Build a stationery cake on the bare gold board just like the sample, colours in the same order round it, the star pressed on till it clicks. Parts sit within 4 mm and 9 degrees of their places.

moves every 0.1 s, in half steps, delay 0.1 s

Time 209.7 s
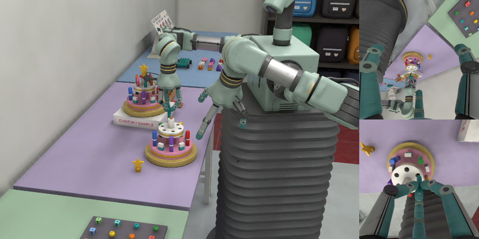C525 R490664617501600500571499570007t500490646i510506646m489506646e494613687 L526625512480590537446521419142t500582647i571459647m429459647e601596470

hold
hold
hold
Ri484489489m517491490
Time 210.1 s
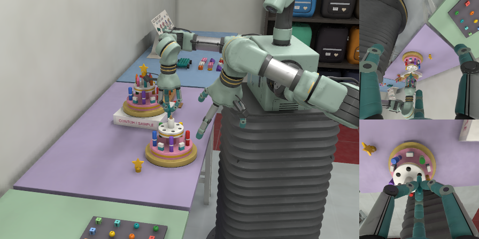C525 R490664617501600500571500570007t500490646i510506646m489506646e494613687 L526625512480590537446521419142t500582647i571459647m429459647e601596470

hold
R503498507
hold
hold
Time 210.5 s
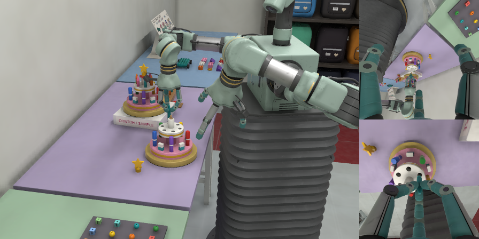C525 R490664617501600500571500570007t500490646i510506646m489506646e494613687 L526625512480590537446521419142t500582647i571459647m429459647e601596470

hold
hold
R502504500502500500500
R502512500504500501500
R502518500
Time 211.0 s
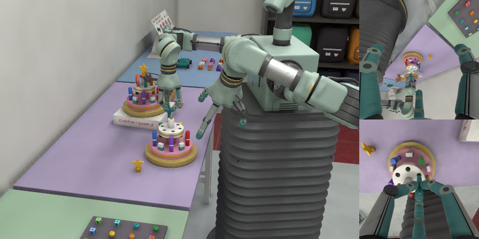C525 R490664617501600501571499570007t500490646i510506646m489506646e494613687 L526625512480590537446521419142t500582647i571459647m429459647e601596470

R502520500
R502520500
R504522503500500502500
R504522503
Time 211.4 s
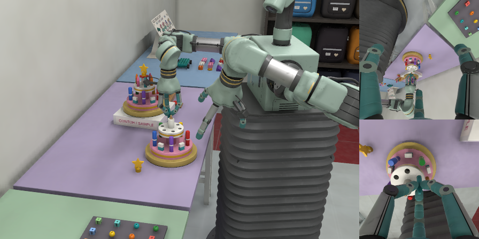C525 R490669617500600502571499570007t500490646i510506646m489506646e494615686 L526625512480590537446521419142t500582647i571459647m429459647e601596470

R502522502
R502514502
hold
R502500502
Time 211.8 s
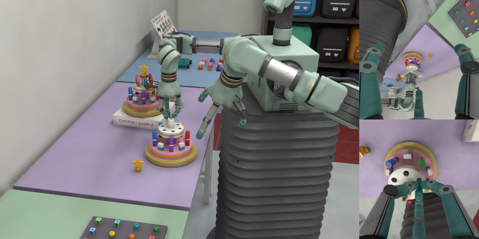C525 R490672617500600502571499570007t500490646i510506646m489506646e494617686 L526625512480590537446521419142t500582647i571459647m429459647e601596470

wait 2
Rt500507497i491494495m509496495
Rt500499500i499500500m501500500
Rt500499500i501501500m499501500
Rt500498500i502501500m498501500
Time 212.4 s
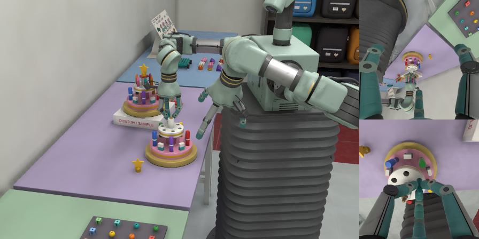C525 R490672617500600502571499570010t500488647i512507647m488507647e494617686 L526625512480590537446521419142t500582647i571459647m429459647e601596470

Rt500497499i503502499m497502499
Rt500494500i504502500m495503500
Ri504502500m497502500
hold
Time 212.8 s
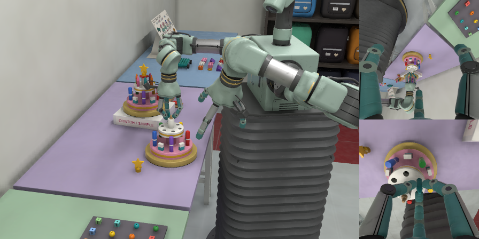C525 R490672617500600502571499570020t500482646i515509646m484509646e494617686 L526625512480590537446521419142t500582647i571459647m429459647e601596470

R502488502
R501470506e500490500
R496444524t500497500i502501500m498501500
R488420553500498500500
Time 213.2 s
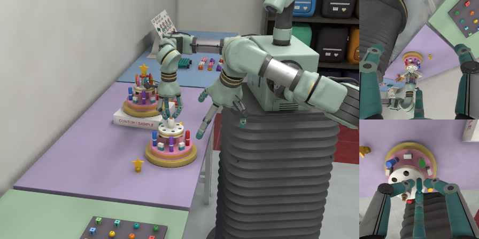C525 R490669618500600502571499570022t500481647i517509646m484510646e494616687 L526625512480590537446521419142t500582647i571459647m429459647e601596470

R479420592t500498500
R471440631500494500500
R468468659
R470486673498492500500
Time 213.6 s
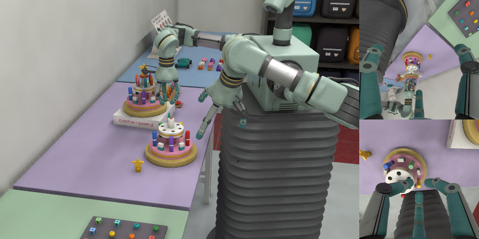C525 R485657637500600502569499572026t500479647i518510646m482510646e500607704 L526625512480590538446521419142t500582647i571459647m429459647e601596470

R474494678
R478496677500492500500
R482498677
R486498676500492500500
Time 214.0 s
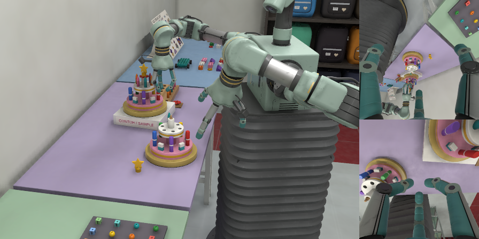C525 R481657662500600501567500574026t500479647i518510646m482510646e515606727 L526625512480590537446521419142t500582647i571459647m429459647e601596470

R492498677500494500500
R498498678500492500500
R502504679
R506512677500494500500
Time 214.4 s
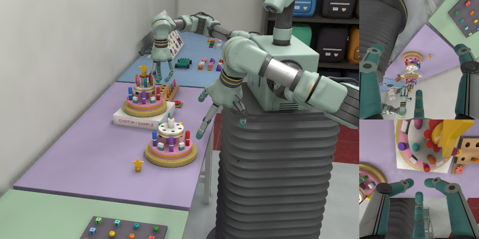C525 R479657696500600500564500577026t500479647i518510646m482510646e532607742 L526625512480590537446521419142t500582647i571459647m429459647e601596470

R510538678500494500500
R516576677500492500500
R521610671502492500500
R523632662502494500500
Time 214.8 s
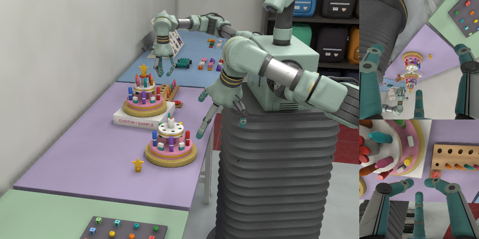C525 R481665722500600499561500579026t500479647i518510646m482511646e547612751 L526625512480590537446521419142t500582647i571459647m429459647e601596470

R522624631502494500500
R518598592
R510562550
R507530521
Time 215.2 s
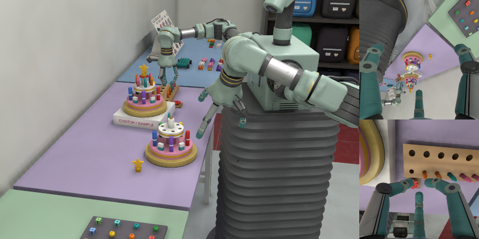C525 R484686744501600500558500581026t500479647i518510646m482511646e553618754 L526625513480591537446521419142t500582647i571459647m429459647e601596470

hold
hold
hold
hold
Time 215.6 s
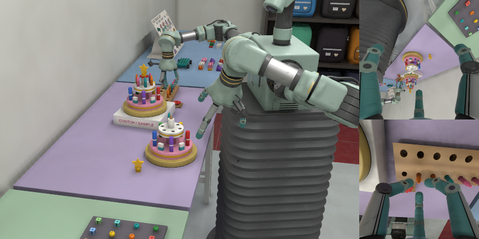C525 R485688745500600500558500581026t500479647i518510646m482511646e554618754 L526625512480591537446521419142t500582647i571459647m429459647e601596470

hold
hold
R500496498
R499496496
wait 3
